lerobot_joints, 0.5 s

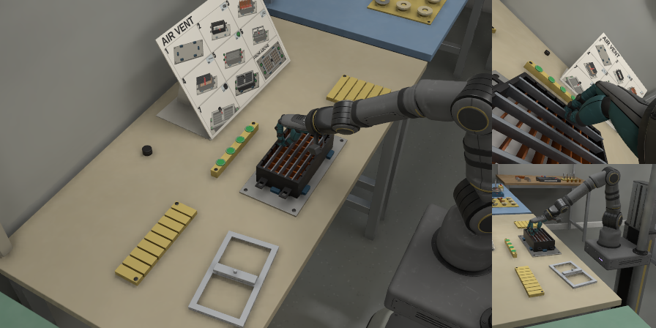R joints -35 9 -40 122 -33 -4 41, 542 -24 928, 28 -2 -96, 95 -14 28, 0, tips 12 35 104, 20 43 106, 5 45 105. Torso joints 474. Base. Camera 75 924 1922, 36 -60 -71, -86 -50 -2
{"j1.pos": -34.8, "j2.pos": 9.3, "j3.pos": -40.1, "j4.pos": 122.4, "j5.pos": -33.0, "j6.pos": -3.5, "j7.pos": 40.8, "grip.pos": 0, "thumb_x.pos": 12.4, "thumb_y.pos": 34.8, "thumb_z.pos": 104.4, "index_x.pos": 19.9, "index_y.pos": 42.6, "index_z.pos": 105.7, "middle_x.pos": 5.3, "middle_y.pos": 44.5, "middle_z.pos": 105.3, "t1.pos": 473.8, "forward.pos": 0.0, "left.pos": 0.0, "turn_left.pos": 0.0}

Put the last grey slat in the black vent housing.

{"j1.pos": -36.5, "j2.pos": 9.3, "j3.pos": -41.7, "j4.pos": 122.7, "j5.pos": -32.2, "j6.pos": -3.6, "j7.pos": 40.2, "grip.pos": 9, "thumb_x.pos": 12.2, "thumb_y.pos": 29.5, "thumb_z.pos": 104.3, "index_x.pos": 20.2, "index_y.pos": 48.9, "index_z.pos": 105.4, "middle_x.pos": 5.3, "middle_y.pos": 49.7, "middle_z.pos": 105.3, "t1.pos": 473.8, "forward.pos": -0.1, "left.pos": 0.0, "turn_left.pos": 0.0}
